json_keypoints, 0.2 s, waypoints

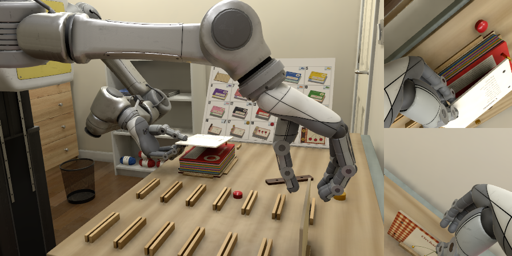R 892 -340 994, 0 0 -100, 100 8 0, 24, tips 15 30 134, 25 71 136, 7 71 135, -12 71 131. L 558 -11 932, 100 -1 4, -4 0 100, 0, tips 17 -41 134, 25 -57 135, 7 -55 134, -11 -53 131. Base. Camera 912 -821 1198, -36 90 -25, 93 36 -4
{"right": {"points": [891.8, -340.3, 1113.9, 869.6, -341.7, 993.9, 913.7, -338.1, 993.9], "thumb": [15.2, 30.5, 134.3], "index": [25.1, 70.6, 135.8], "middle": [6.9, 71.1, 135.4], "ring": [-11.8, 71.5, 131.0]}, "left": {"points": [438.4, -10.6, 926.9, 557.9, -11.4, 941.7, 558.7, -11.5, 921.8], "thumb": [17.0, -41.3, 133.9], "index": [25.3, -56.5, 135.5], "middle": [6.7, -55.4, 134.2], "ring": [-11.2, -52.9, 131.4]}, "base": [0.0, 0.0, 0.000]}

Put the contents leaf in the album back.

{"right": {"points": [891.1, -338.0, 1088.2, 870.1, -340.4, 968.1, 913.7, -336.4, 968.3], "thumb": [15.4, 30.3, 134.3], "index": [25.0, 70.6, 135.8], "middle": [6.8, 70.4, 135.8], "ring": [-11.8, 71.0, 131.0]}, "left": {"points": [438.6, 6.6, 924.0, 558.1, 7.0, 938.9, 558.9, 6.8, 918.9], "thumb": [16.1, -56.4, 128.7], "index": [23.0, -47.2, 131.4], "middle": [6.3, -53.3, 133.5], "ring": [-11.1, -50.7, 130.5]}}
